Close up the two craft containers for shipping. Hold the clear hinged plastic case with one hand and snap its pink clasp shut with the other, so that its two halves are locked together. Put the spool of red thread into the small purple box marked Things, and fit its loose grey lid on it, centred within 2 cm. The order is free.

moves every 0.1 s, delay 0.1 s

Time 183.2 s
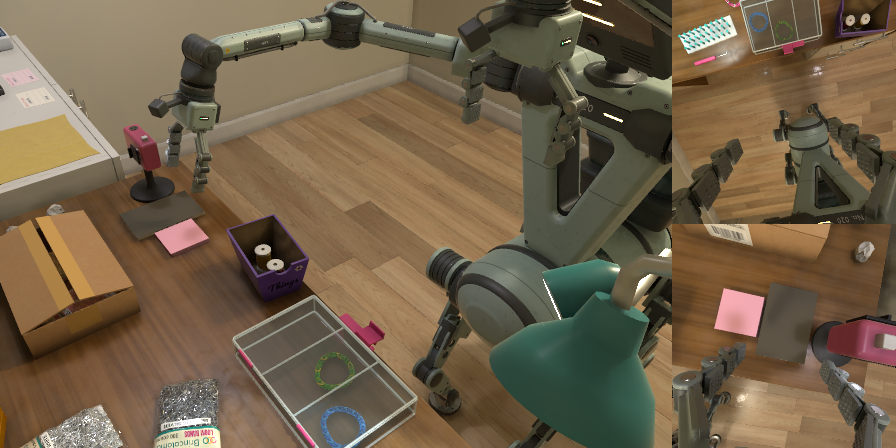C538 R421652481475595481440500580104e500600550 L549586401500600500440500580116e617563367

R500525501
R500518501
R501513501
R501512500
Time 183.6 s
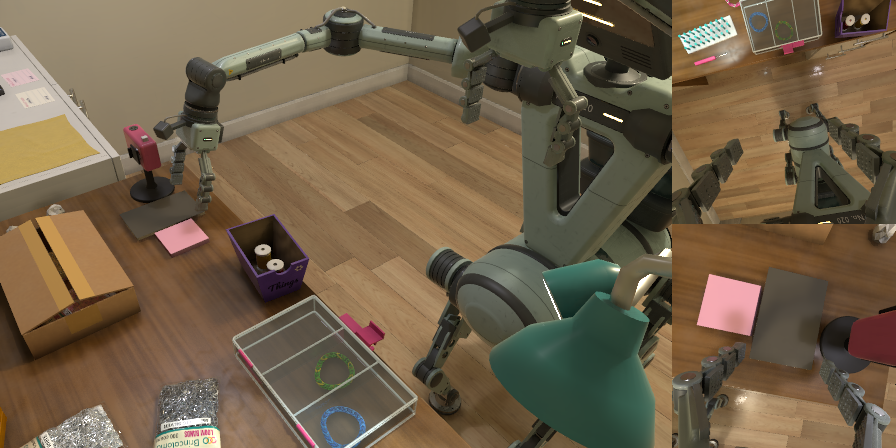C538 R422662482475595481440500580104e500604550 L549586401500600500440500580116e617563367

R500507500
hold
hold
R500500500501500500482
hold
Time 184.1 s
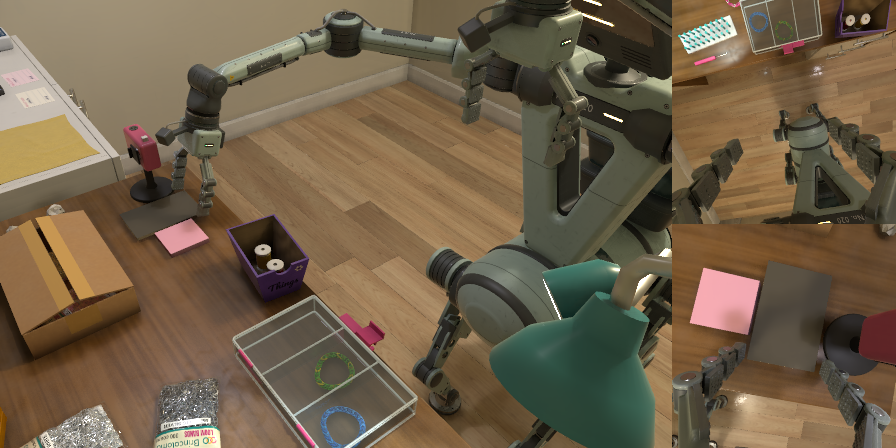C538 R422665482475595481440500580104e500605551 L549586401500600500440500580116e617563367

R500500500500500500500
hold
hold
hold
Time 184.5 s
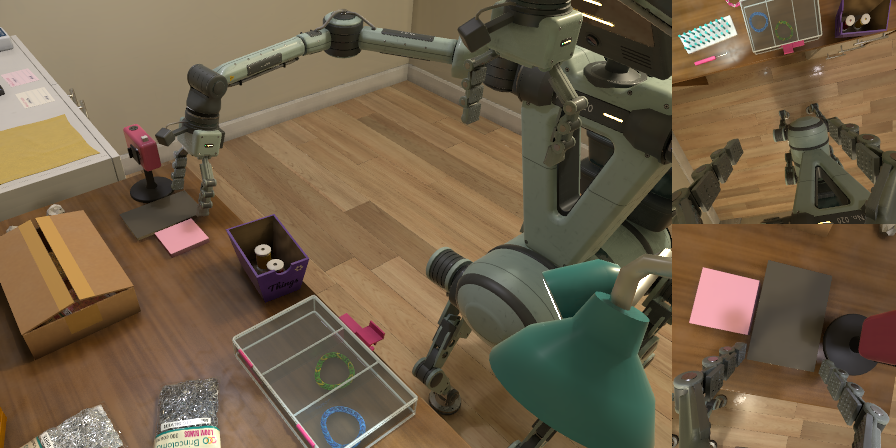C538 R422665482475595482440500580100e500605550 L549586401500600500440500580116e617563367

hold
hold
R500499500
R500494500
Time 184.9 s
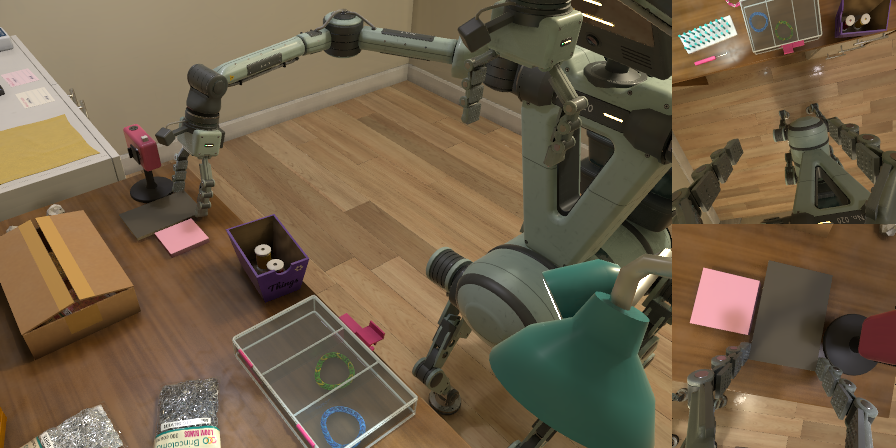C538 R422665482475595482440500580093e500605550 L549586401500600500440500580116e617563367

R500488499
R501481498
R501476498
R502479498
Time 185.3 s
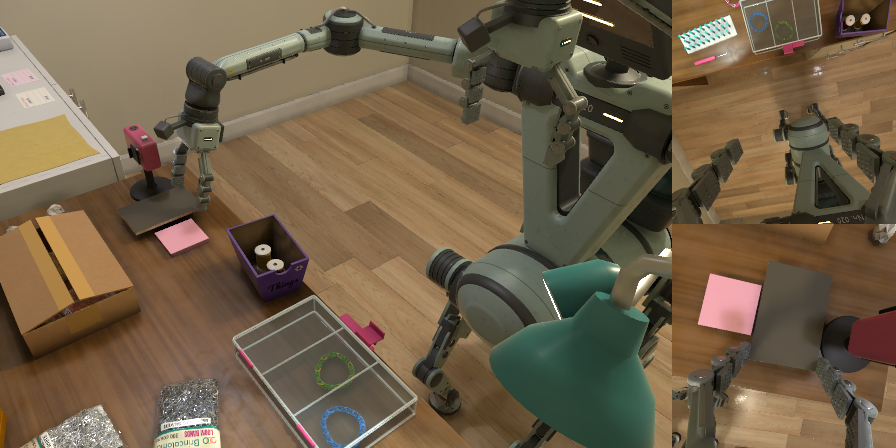C538 R422660481475595482440500580093e500604550 L549586401500600500440500580116e617563367

R501485499
R501493500
R500498500
hold
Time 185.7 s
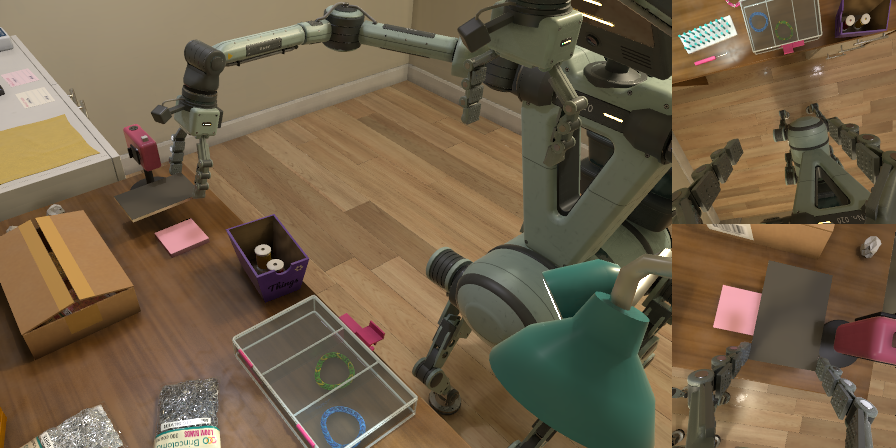C538 R423653481475595482440500580093e500602550 L549586401500600500440500580116e617563367

hold
R503492496500502500500
R507483490500504500500
R513473483500505500500e499486494
R517468478500506500500
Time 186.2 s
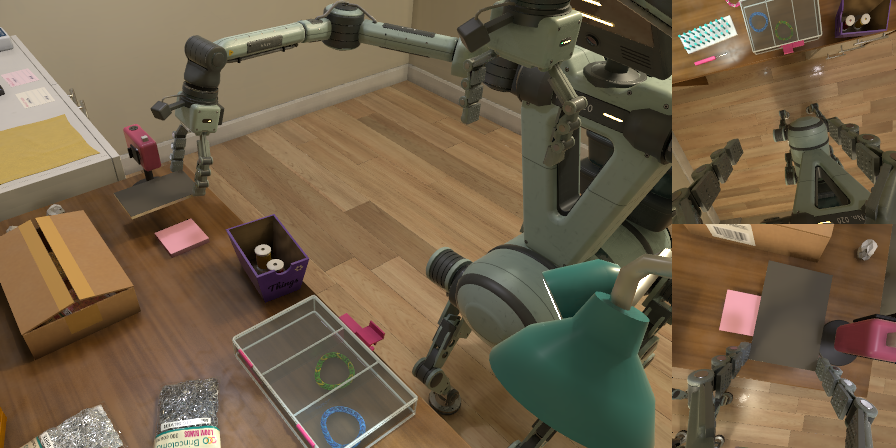C538 R424649479475595483443500582093e500600549 L549586401500600500440500580116e617563367

R522471471500507500500
R526479468500508500500
R520487475500512500500
R511495487500516500500
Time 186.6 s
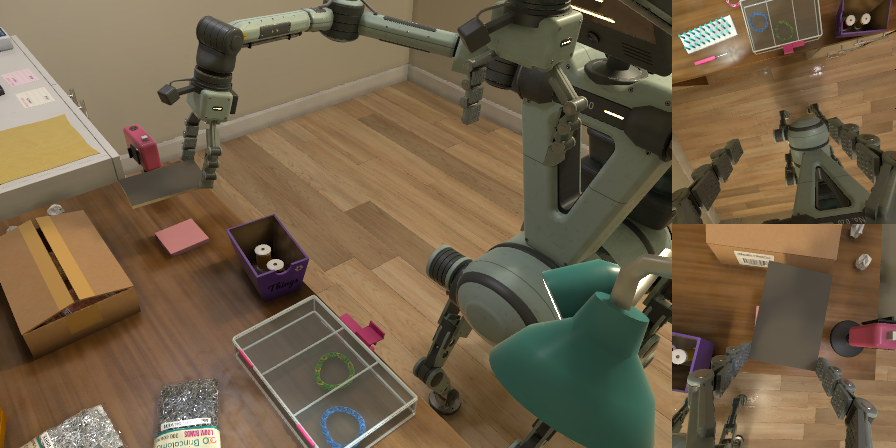C538 R433637467472595486452499588093e499594544 L549586401500600500440500580116e617562367

R507500491499517500500
R507500490499517500500
R509499488500517500500
R511500486500517500500e499492483
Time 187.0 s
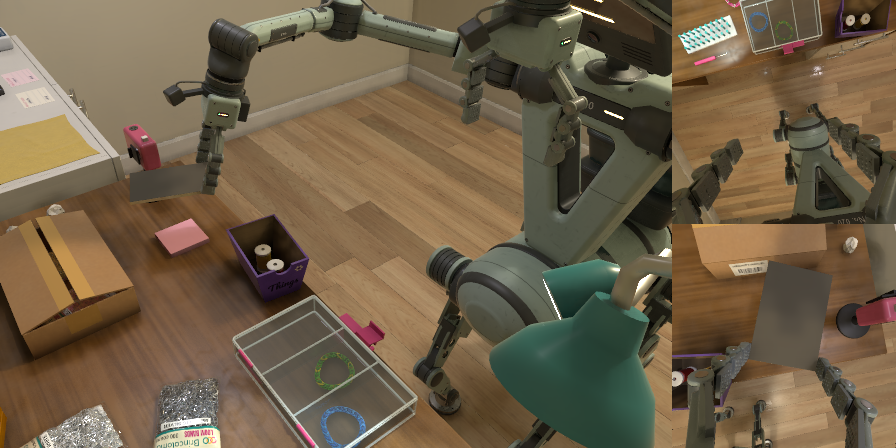C538 R438636462469595493477500597093e498592539 L549586401500600500440500580116e617562367

R513501483500517500500
R515500481500517500500
R516500480500517500500
R517500480500517500500
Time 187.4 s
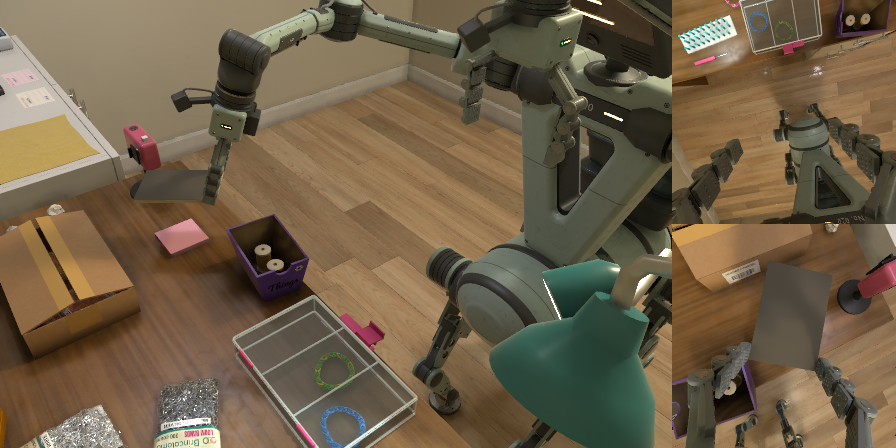C538 R444636454469595501504500600093e498589530 L549586401500600500440500580116e617563367

R517500480500518500500
R517500479499518500500
R517500479499517500500
R517500480500517500500
